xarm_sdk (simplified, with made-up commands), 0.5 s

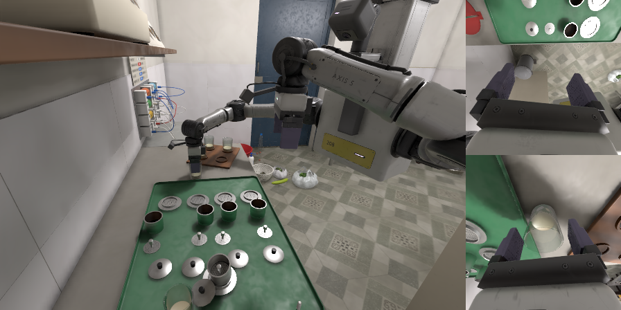R 552 -389 865, -1 0 -100, -33 -94 0, 80. L 475 71 1153, 0 0 -100, -52 -86 0, 94. Base. Camera 825 437 1329, -44 -79 -43, -88 48 2
right.set_servo_cartesian([551.9, -389.3, 865.5, -179.9, 0.3, -19.4])
right.set_gripper_position(724)
left.set_servo_cartesian([474.8, 71.3, 1152.6, -180.0, 0.1, -31.0])
left.set_gripper_position(850)
base.move(0.0, 0.0, 0.0)

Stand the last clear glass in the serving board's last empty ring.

right.set_servo_cartesian([552.1, -389.2, 862.4, -179.9, 0.2, -19.3])
right.set_gripper_position(437)
left.set_servo_cartesian([474.6, 71.2, 1152.4, -180.0, 0.1, -31.0])
